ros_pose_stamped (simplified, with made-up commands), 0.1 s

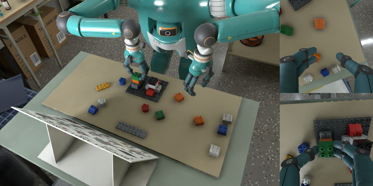R 399 -48 71, 2 1 -100, 8 100 1, 28, tips 0 -24 145, 12 22 146, -12 22 146. L 441 229 127, 0 0 -100, -82 57 0, 44, tips 0 31 146, 12 -30 147, -12 -30 147. Base. Camera 1056 305 784, -59 -31 -75, -38 92 -8
right_pose: {position: {x: 0.3990, y: -0.0476, z: 0.0711}, orientation: {x: 0.039, y: 0.999, z: 0.004, w: 0.009}}
right_gripper: {position: 0.0283}
right_thumb: {thumb_x: 0.0000, thumb_y: -0.0236, thumb_z: 0.1448}
right_index: {index_x: 0.0115, index_y: 0.0218, index_z: 0.1461}
right_middle: {middle_x: -0.0115, middle_y: 0.0219, middle_z: 0.1459}
left_pose: {position: {x: 0.4412, y: 0.2294, z: 0.1267}, orientation: {x: 0.464, y: -0.886, z: 0.001, w: 0.001}}
left_gripper: {position: 0.0437}
left_thumb: {thumb_x: 0.0000, thumb_y: 0.0311, thumb_z: 0.1462}
left_index: {index_x: 0.0115, index_y: -0.0297, index_z: 0.1470}
left_middle: {middle_x: -0.0115, middle_y: -0.0298, middle_z: 0.1469}
base: {forward: 0.0000, left: 0.0000, turn_left: 0.000}

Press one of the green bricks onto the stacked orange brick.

right_pose: {position: {x: 0.3992, y: -0.0481, z: 0.0715}, orientation: {x: 0.040, y: 0.999, z: 0.003, w: 0.008}}
right_gripper: {position: 0.0328}
right_thumb: {thumb_x: 0.0000, thumb_y: -0.0266, thumb_z: 0.1448}
right_index: {index_x: 0.0115, index_y: 0.0248, index_z: 0.1461}
right_middle: {middle_x: -0.0115, middle_y: 0.0249, middle_z: 0.1458}
left_pose: {position: {x: 0.4411, y: 0.2294, z: 0.1269}, orientation: {x: 0.464, y: -0.886, z: 0.001, w: 0.001}}
left_gripper: {position: 0.0439}
left_thumb: {thumb_x: 0.0000, thumb_y: 0.0312, thumb_z: 0.1461}
left_index: {index_x: 0.0115, index_y: -0.0298, index_z: 0.1469}
left_middle: {middle_x: -0.0115, middle_y: -0.0299, middle_z: 0.1469}
base: {forward: -0.0002, left: -0.0001, turn_left: 0.000}
